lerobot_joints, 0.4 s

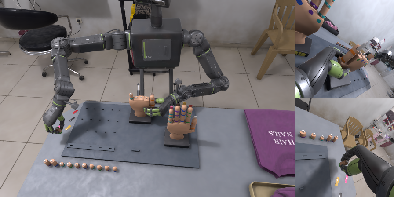R joints 110 72 -116 96 -124 67 -107, 527 -494 75, 5 -6 -100, 76 -64 7, 10, tips 15 35 123, 24 58 124, 6 61 125, -10 43 56, -22 42 51. L joints 28 35 -49 123 37 -26 93, 410 -59 103, -9 -98 -15, -100 9 -1, 22, tips 15 -28 124, 24 -65 125, 7 -65 125, -11 -43 56, -22 -41 51. Torso joints 329. Base. Camera 1028 -11 871, -66 -4 -75, -2 100 -4
{"right_j1.pos": 110.2, "right_j2.pos": 72.3, "right_j3.pos": -116.0, "right_j4.pos": 95.9, "right_j5.pos": -124.4, "right_j6.pos": 66.9, "right_j7.pos": -107.4, "right_grip.pos": 10, "right_thumb_x.pos": 14.9, "right_thumb_y.pos": 35.3, "right_thumb_z.pos": 123.1, "right_index_x.pos": 23.5, "right_index_y.pos": 58.3, "right_index_z.pos": 124.5, "right_middle_x.pos": 6.3, "right_middle_y.pos": 61.3, "right_middle_z.pos": 125.0, "right_ring_x.pos": -10.0, "right_ring_y.pos": 43.2, "right_ring_z.pos": 55.8, "right_little_x.pos": -21.9, "right_little_y.pos": 41.6, "right_little_z.pos": 50.7, "left_j1.pos": 27.6, "left_j2.pos": 34.5, "left_j3.pos": -49.3, "left_j4.pos": 122.6, "left_j5.pos": 37.1, "left_j6.pos": -25.8, "left_j7.pos": 92.7, "left_grip.pos": 23, "left_thumb_x.pos": 14.9, "left_thumb_y.pos": -28.2, "left_thumb_z.pos": 123.8, "left_index_x.pos": 24.0, "left_index_y.pos": -65.2, "left_index_z.pos": 125.3, "left_middle_x.pos": 6.9, "left_middle_y.pos": -65.2, "left_middle_z.pos": 125.0, "left_ring_x.pos": -10.6, "left_ring_y.pos": -43.2, "left_ring_z.pos": 56.0, "left_little_x.pos": -22.4, "left_little_y.pos": -41.4, "left_little_z.pos": 50.7, "t1.pos": 329.1, "forward.pos": 0.0, "left.pos": 0.0, "turn_left.pos": 0.0}

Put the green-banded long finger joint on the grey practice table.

{"right_j1.pos": 104.5, "right_j2.pos": 71.5, "right_j3.pos": -117.4, "right_j4.pos": 94.9, "right_j5.pos": -128.7, "right_j6.pos": 61.6, "right_j7.pos": -102.3, "right_grip.pos": 0, "right_thumb_x.pos": 17.9, "right_thumb_y.pos": 59.5, "right_thumb_z.pos": 112.3, "right_index_x.pos": 21.3, "right_index_y.pos": 46.7, "right_index_z.pos": 119.6, "right_middle_x.pos": 5.5, "right_middle_y.pos": 46.5, "right_middle_z.pos": 117.9, "right_ring_x.pos": -10.2, "right_ring_y.pos": 43.4, "right_ring_z.pos": 55.7, "right_little_x.pos": -21.4, "right_little_y.pos": 41.4, "right_little_z.pos": 50.8, "left_j1.pos": 27.4, "left_j2.pos": 34.5, "left_j3.pos": -49.5, "left_j4.pos": 122.5, "left_j5.pos": 37.0, "left_j6.pos": -25.7, "left_j7.pos": 92.5, "left_grip.pos": 7, "left_thumb_x.pos": 14.0, "left_thumb_y.pos": -57.4, "left_thumb_z.pos": 112.7, "left_index_x.pos": 21.8, "left_index_y.pos": -48.4, "left_index_z.pos": 119.3, "left_middle_x.pos": 5.2, "left_middle_y.pos": -50.4, "left_middle_z.pos": 118.2, "left_ring_x.pos": -10.8, "left_ring_y.pos": -43.4, "left_ring_z.pos": 55.9, "left_little_x.pos": -22.0, "left_little_y.pos": -41.4, "left_little_z.pos": 50.6, "t1.pos": 329.1, "forward.pos": 0.0, "left.pos": 0.2, "turn_left.pos": 0.0}
